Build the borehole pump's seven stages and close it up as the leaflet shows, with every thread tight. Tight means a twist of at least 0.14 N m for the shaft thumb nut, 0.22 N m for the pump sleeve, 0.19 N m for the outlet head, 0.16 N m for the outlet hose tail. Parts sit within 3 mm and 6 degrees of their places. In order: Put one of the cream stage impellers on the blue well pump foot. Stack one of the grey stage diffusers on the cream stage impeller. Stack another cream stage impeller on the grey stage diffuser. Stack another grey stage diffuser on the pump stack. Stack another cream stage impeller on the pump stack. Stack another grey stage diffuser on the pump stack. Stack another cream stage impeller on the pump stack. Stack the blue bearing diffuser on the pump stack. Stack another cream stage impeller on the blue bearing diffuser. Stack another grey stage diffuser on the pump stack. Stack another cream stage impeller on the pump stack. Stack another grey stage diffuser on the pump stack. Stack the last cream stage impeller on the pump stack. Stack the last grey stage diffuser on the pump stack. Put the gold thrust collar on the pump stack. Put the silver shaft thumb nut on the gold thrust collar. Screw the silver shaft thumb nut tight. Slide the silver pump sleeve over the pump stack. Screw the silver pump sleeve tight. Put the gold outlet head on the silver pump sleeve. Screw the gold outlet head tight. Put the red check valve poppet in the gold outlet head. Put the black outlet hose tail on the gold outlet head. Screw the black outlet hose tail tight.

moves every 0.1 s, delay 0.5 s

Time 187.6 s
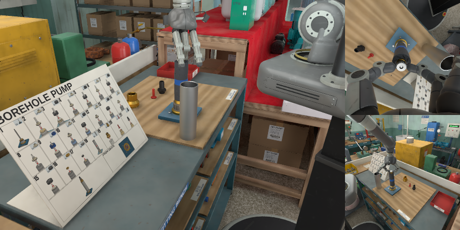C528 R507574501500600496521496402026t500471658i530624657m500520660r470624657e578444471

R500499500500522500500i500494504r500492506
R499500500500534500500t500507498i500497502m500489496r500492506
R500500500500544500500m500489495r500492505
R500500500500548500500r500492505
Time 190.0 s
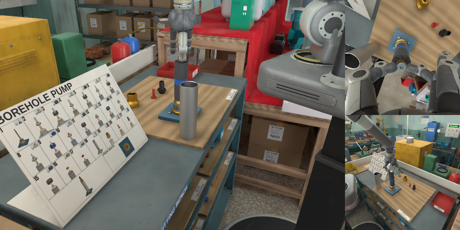C528 R509575503501600503509497600020t500475658i530602674m500518659r470595676e573444459

R499500499500553499500
R499500499500553499500e490504488
R499500499500553500500
R499500499500545500500
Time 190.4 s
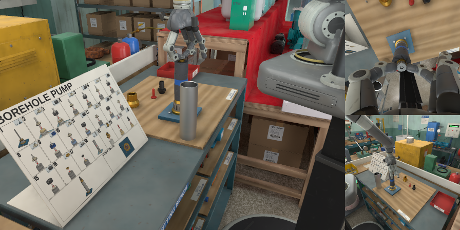C528 R510575502503600502577496564020t500475658i530602674m500519660r470595676e571444456

R499500500500534500500i500506497m500490496
R499500500501520500500t500502499i500502499m500496498
Rt500499500i500499500m500501500
Rt500498500m500501500
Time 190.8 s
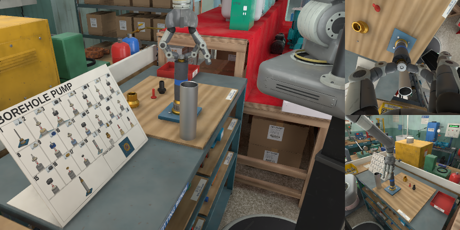C528 R509575501504600498599496487020t500475658i530602674m500519660r470595676e567446452

Rt500497500i500498501m500502500
R500500500500488500500t500496500i500497502m500503500
R501500501500474500500t500493500i500507496m500509500r500512494
R501500501500461500500t500496500i500515490r500520489
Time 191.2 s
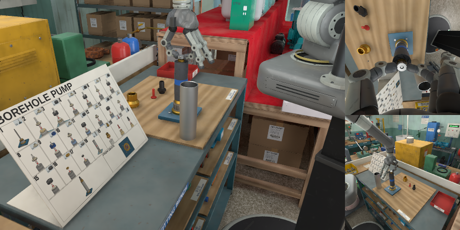C528 R508575501502600497584497446021t500475658i530605673m500519660r470595676e565446449

R500500501500452500500i500516489r500520488
R500500501500447499500i500509493m500502500r500516489
R500500501500446499500i500507494r500511491
R500500501500447500500i500508493r500507494
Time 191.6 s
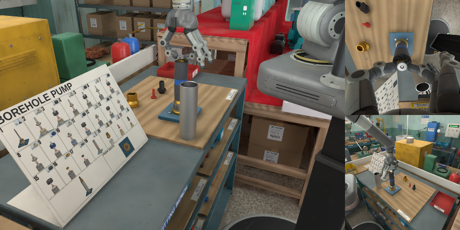C528 R508575500503600498590497457028t500472658i530601674m500523660r470595676e566446449

R500500500499448501500r500504496
R500500500499449500500
R499500500500449500500i500502498
R499499500500450500500
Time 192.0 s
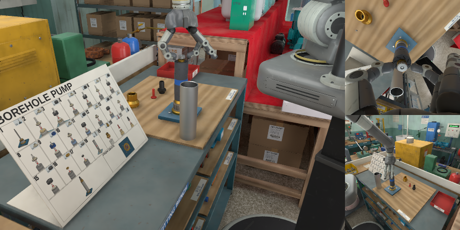C528 R509575501504600501595496531038t500468657i530616664m500530660r470619662e568445453

R500499500500451500500r500501500
R500500501500451500500
R499500500500452500500
R499500500500452500500
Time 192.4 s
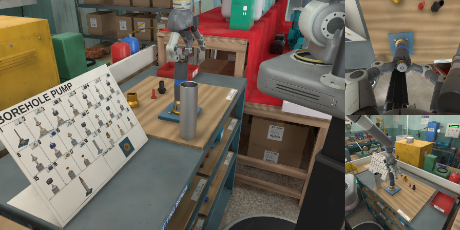C528 R509575502503600503543496590038t500468658i530624658m500530660r470624657e571444457

R500500500500451500500
R500500500499451500500
R500500500499452500500
R500500499500453500500
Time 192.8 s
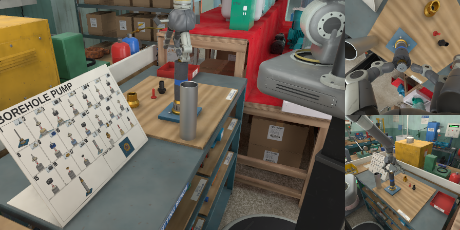C528 R509575503500600504468496595038t500468658i530625657m500530660r470625656e573444460

R500500499500454500500
R500500499500454500500
R500500500500453500500
R500500500500452500500
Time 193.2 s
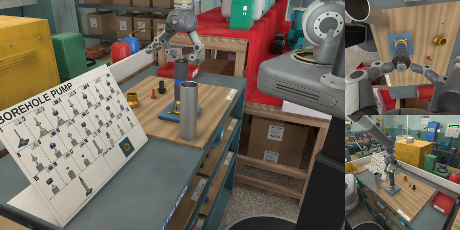C528 R508575503497600502412496547038t500468658i530625657m500530660r470625657e575443463

R500500500500452500500
R501500500500451500500
R501500500500451500500
R501500500500452500500e499501503
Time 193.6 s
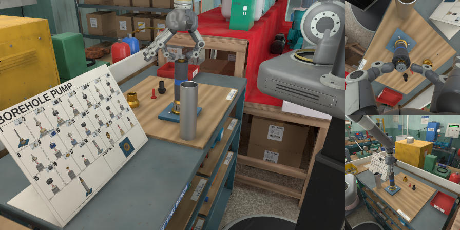C528 R507575502496600500403496476038t500468658i530625657m500530660r470625657e576444465

R501500500500452500500t500503500m500497500
R500500499500458500500t500511500m500489500
R501500500500467500500t500501500i500500501m500498499
R501500500500481500500t500499500m500498500
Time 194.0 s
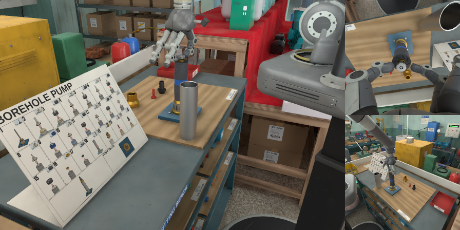C528 R507575502497600497447496415038t500468658i530625657m500530660r470625657e577444468

R500500499500494500500m500495500
Rm500495500
Rt500499500i500501499m500495500
Rt500504499i500501499m500497498
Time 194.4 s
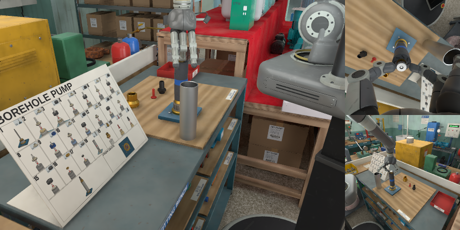C528 R507575501499600496512496401027t500473658i530625657m500524660r470625657e578444470

Rt500507498i500498502m500494497r500496503
Rt500509497i500494505m500490495r500492506
Ri500491507r500493506
R500499500500503500500t500507497i500491507m500489495r500492506
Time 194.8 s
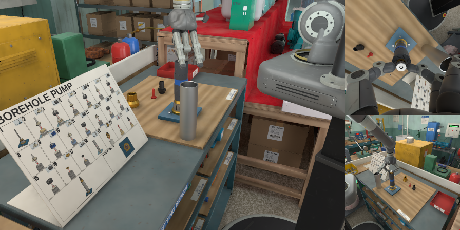C528 R507575501500600496523496403027t500471658i530623658m500521660r470625657e578444471

R500499500500515500500i500494504r500492506
R500499500500529500500t500507497i500498502r500492506
R500499500500539500500r500492505
R500500500500546500500i500501499r500492505
R499500500500549500500i500499501r500493504
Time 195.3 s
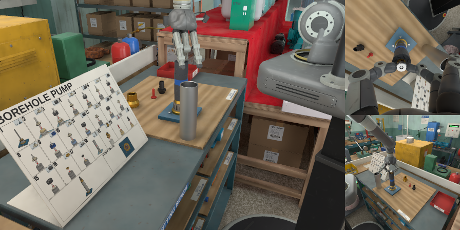C528 R508575501500600496523496403021t500474657i530616665m500518659r470618662e578444471

R499499500500549500500i500496502r500493504
R500499500500549500500
R500500500500549500500i500498501r500495502
R500500500500548500500i500496502
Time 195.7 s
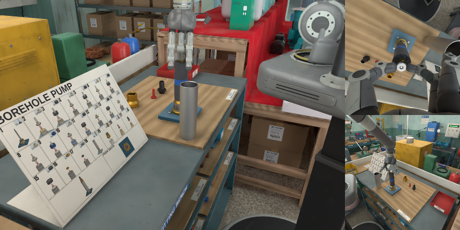C528 R507575501498600496483496402020t500475657i530608670m500518659r470609669e577444469

R500499499500548500500r500497501
R500499499500547500500i500496502r500497501
R500500499500546500500i500496502
R500500499500546500500
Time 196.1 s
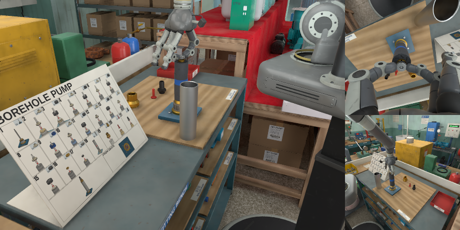C528 R507575502496600498420496441020t500475657i530604672m500518659r470600674e577444467

R500500499500548500500
R500500499500549500500
R500500499500549500500i500498501
R499500499500549500500
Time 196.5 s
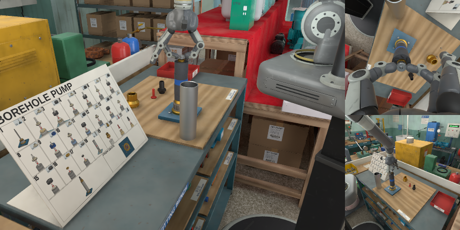C528 R507575503496600501400496502020t500475657i530601674m500518659r470597675e576444465

R499500499501548500500e493501490
R499500499501549500500
R499500498500549500500
R499500499500550500500
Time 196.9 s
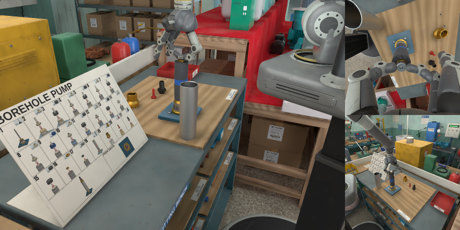C528 R508575503498600503434496575020t500475657i530598675m500518659r470595676e575444462

R499499499500551500500
R499499499500551500500
R499500499500551500500
R499500499500552499500
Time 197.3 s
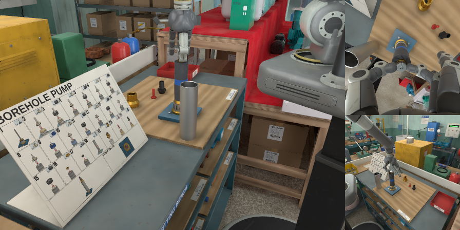C528 R509575503501600504505496600020t500475657i530597676m500518659r470595676e572444459

R499500499500553499500
R498500499500554500500
R499500499500552500500
R499500500500543500500
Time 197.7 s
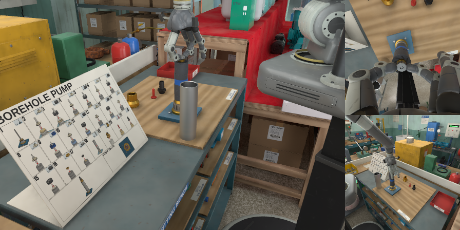C528 R510575502503600502574497567020t500475657i530597676m500518659r470595676e570444456

R499500500500530500500t500505498m500492496
R499499500500515500500t500501499m500497499
Rt500499500m500501500
Rt500498500m500502500
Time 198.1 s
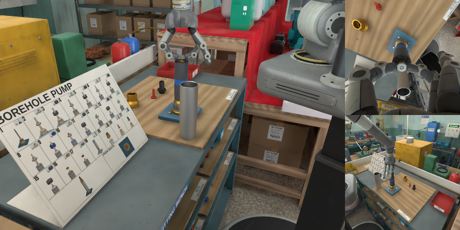C528 R509575501504600499600496491020t500475657i530597676m500519659r470595676e567446452

R500500500501497500500t500496500m500503500
R500500500501486500500t500495500i500502499m500504499r500502499
R500500500500472500500t500494500i500514492m500509499r500515492
R501500501500460500500t500496500i500520487m500507500r500520489
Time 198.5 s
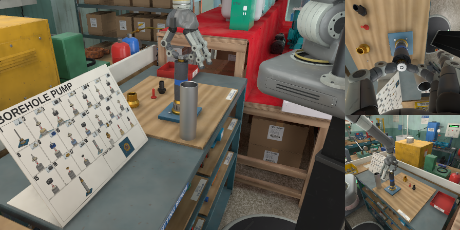C528 R508575501503600497584496446021t500475657i530597676m500519660r470595676e565446450

R501500501500453500500t500498501i500520486r500519488
R501500501500451500500i500514489r500514490
R500500501500450500500i500509493r500510492
R500500501500450500500i500505496r500507494
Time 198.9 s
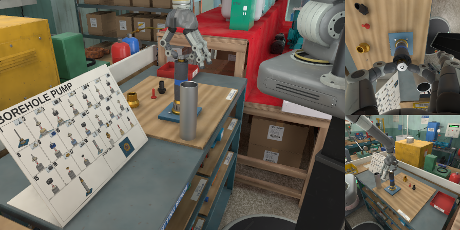C528 R508575501503600498589496454028t500472657i530597676m500523660r470595676e566446450

R500500501500451500500i500503498
R500500500500451500500
R499500500500450500500r500501499
R499499500500450500500
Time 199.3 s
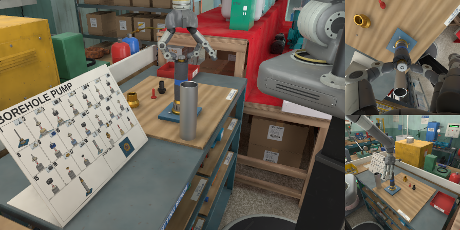C528 R509575501504600500599496511038t500468657i530617663m500529660r470615664e568445454

R499499500500451500500
R500500500500451500500
R500500500500453500500t500506500m500495501
R500500500500461500500t500512500m500488501
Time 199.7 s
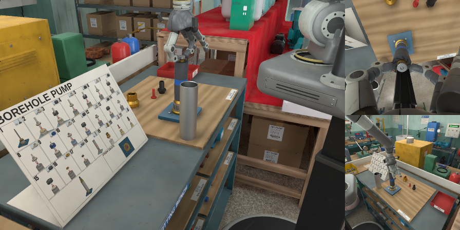C528 R509575502503600503555496583039t500468658i530625657m500530660r470624657e571444457

R500500500500471499500t500505500m500495500
R500500500499485499500t500502499i500499501m500497498r500498502
Rt500502497i500496504m500496496r500496504
Rt500505496i500492507m500492495r500493506
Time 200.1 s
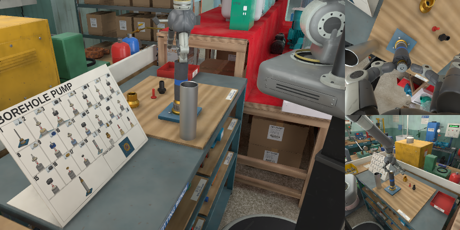C528 R509575502500600504491496599038t500468658i530625657m500530660r470624657e573444460

Rt500505497i500491507r500492506
R500499500500503501500t500509497i500492506m500489496r500492506
R500499500500514501500t500512495i500493505m500483492r500492506
R500499500500527500500t500513494i500492505m500482491r500492505
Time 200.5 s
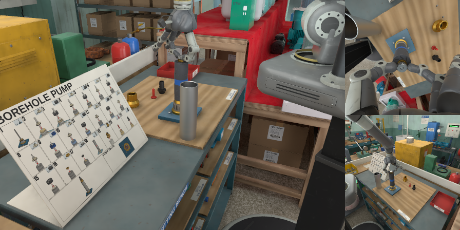C528 R508575503499600504440496580025t500474658i530624657m500522660r470624657e574444462

R500500500500539499500t500514493i500492505m500480490r500492505
R501500500500547500500i500492505r500492505
R501499500500550500500i500492505r500492505e494501490
R501499500500550500500r500492504
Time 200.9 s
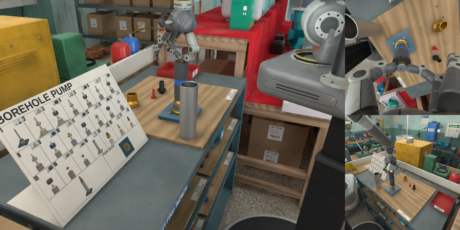C528 R508575503498600503442496581021t500476657i530614665m500520658r470615664e574444462

R501500500500550500500r500493504
R501500499500550500500r500494503
R501500499500550500500
R501500499500550500500
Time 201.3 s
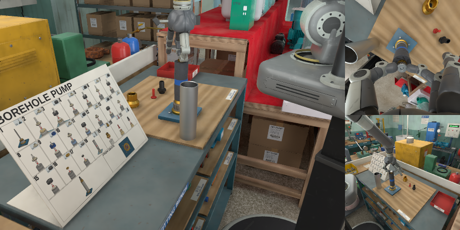C528 R509575502500600504494496600019t500477657i530606671m500519658r470606671e573444460

R501500499500550499500
R501500498500550500500
R501500498501550500500
R500500498500548500500
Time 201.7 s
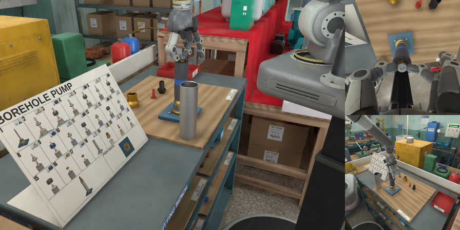C528 R509575502503600502566497575019t500477657i530600675m500519658r470597676e570445456

R500500498500539500500
R500500498500528500500t500510496m500485493
R500500498500514500500t500503499m500495499
Rt500499500m500501500
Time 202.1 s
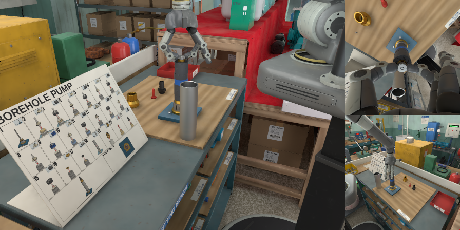C528 R509575501504600499600496507019t500477657i530600675m500520658r470595676e567445453

Rt500498500m500502500
R499500498500496500500t500497499m500503499
R500500499500485500500t500496500i500502499m500504500r500502499
R501500501500472500500t500492501i500513492m500507501r500515492
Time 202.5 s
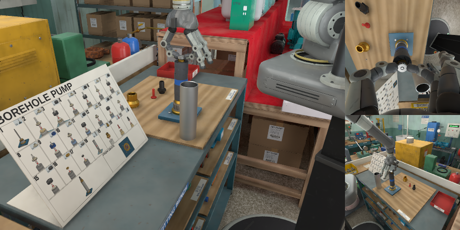C528 R508575501503600497586496448019t500477657i530600675m500519658r470595676e565446450

R501500501500460500500t500495500i500514491r500520488
R500500501500452500500t500497500i500513491r500520487
R500500501500449500500i500512491r500515489
R500500501500449500500i500511491r500510492
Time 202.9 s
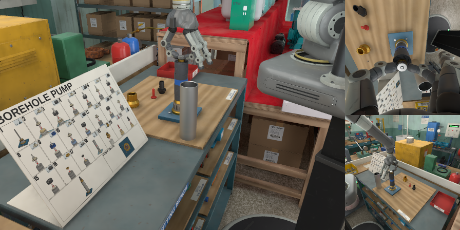C528 R508575500503600497585496447025t500474658i530600675m500522659r470595676e565446450

R500499501500449500500r500506495
R499499500500450500500m500501500
R499500500500450500500i500502498
R500501501500449500500r500501499
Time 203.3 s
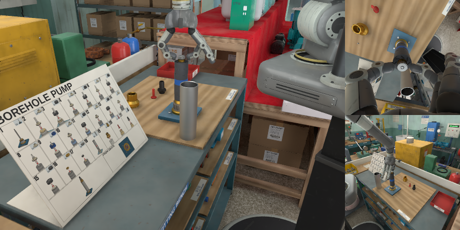C528 R509575501504600499600496492036t500469658i530611668m500528660r470611668e567446453

R500500501500449501500
R499499500499450500500
R499499500500451500500
R499500500500453500500t500505500m500496500
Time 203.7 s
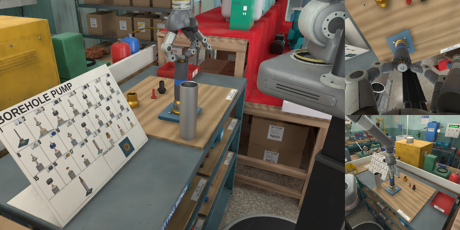C528 R509575502504600502568496573038t500468658i530624658m500529660r470624658e570445456

R500500500500461500500t500512500m500488500
R500500500500471500500t500512500
R500500500499484500500t500510500m500494500
R500500501500495500500t500496500m500499500
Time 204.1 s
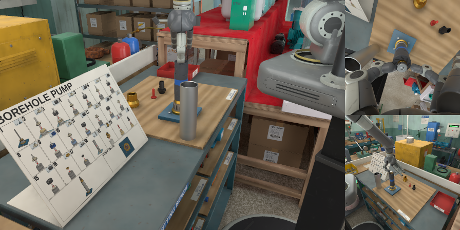C528 R509575502501600504496496600038t500468658i530624657m500529660r470625657e572444460

R500501502500500500500t500501497i500497503m500491495r500497503
Rt500506494i500493506m500483490r500493506
Rt500512493i500493506m500479488r500493506
R501499500500502500500i500492506r500492506
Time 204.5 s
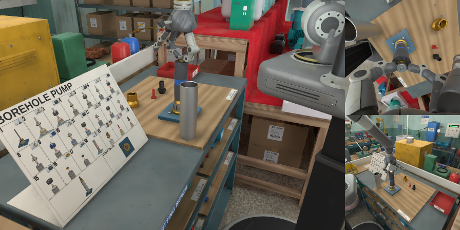C528 R508575502498600504440496580022t500476658i530624657m500521660r470625657e574443462

R501499500500511500500t500514494i500492506m500479490r500492506
R501499500500522500500i500492506r500492506
R501499500500532500500i500492505r500492505
R501499500500539500500i500492505m500479489r500492505
